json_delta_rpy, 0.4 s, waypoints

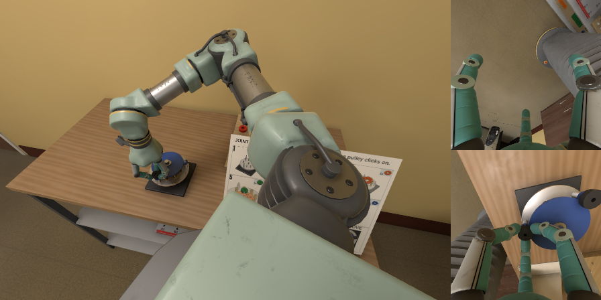R 451 -256 103, 0 0 -100, -37 -93 0, 20, tips 0 -18 146, 15 8 147, -16 9 146. L 346 292 384, 0 0 -100, 0 -100 0, 142, tips 0 82 147, 71 -41 147, -71 -41 147. Base. Head -58 48. Camera 67 -67 622, 35 -57 -74, -85 -53 0

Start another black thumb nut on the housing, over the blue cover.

{"right": {"position": {"x": -1.1, "y": -0.1, "z": -1.3}, "rotation": {"roll": 0.0, "pitch": 0.0, "yaw": -56.6}, "grip": 0.04, "thumb": {"thumb_x": 0.0, "thumb_y": 8.4, "thumb_z": -3.8}, "index": {"index_x": -9.8, "index_y": -6.8, "index_z": -5.2}, "middle": {"middle_x": 8.3, "middle_y": -6.8, "middle_z": -4.3}}, "head": {"pan": 0.1, "tilt": 0.0}}
